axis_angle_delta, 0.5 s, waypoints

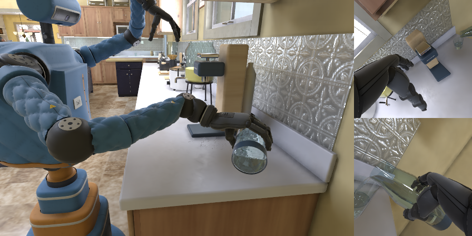R 701 -397 1042, 52 -18 -83, 70 -46 54, 63, tips 17 8 122, 28 91 125, 6 85 125, -16 88 121. L 493 94 1330, 0 0 -100, -100 0 0, 96, tips 17 13 122, 29 -106 123, 6 -107 125, -18 -107 121. Camera 416 -889 1309, 13 93 -34, 99 -14 1

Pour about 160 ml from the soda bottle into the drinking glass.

right position: -0.1 0.0 0.1; rotation: -0.79 0.62 0.00 1.3; gripper: 4.8; thumb: 0.3 4.4 -1.0; index: -0.2 -2.5 -0.1; middle: 0.0 -2.4 -0.5; ring: 0.0 -0.6 0.0
left position: 0.0 0.0 0.0; rotation: -0.70 -0.71 0.00 0.1
